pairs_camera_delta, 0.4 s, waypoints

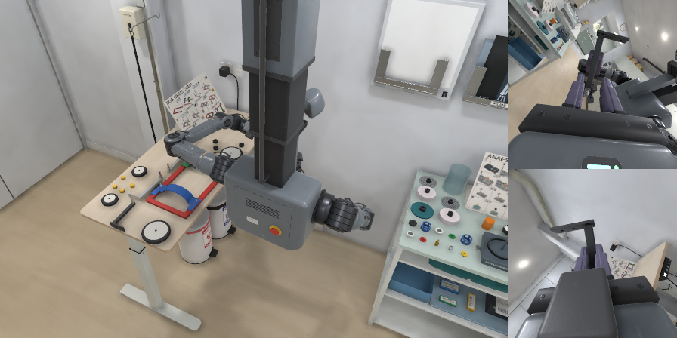R 171 -137 1791, -10 -93 35, 47 26 85, 15. L 72 -160 1843, 82 39 -43, -36 -25 -90, 31. Base. Camera 2228, -1 -75 -66

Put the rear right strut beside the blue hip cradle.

R: position x=+94 y=+4 z=-18 rotation rx=-6.6 ry=-13.4 rz=+23.1 grip=-15 | L: position x=+0 y=+0 z=+0 rotation rx=+0.0 ry=+0.0 rz=-0.1 | base forward=+0 left=+0 turn_left=+0.0
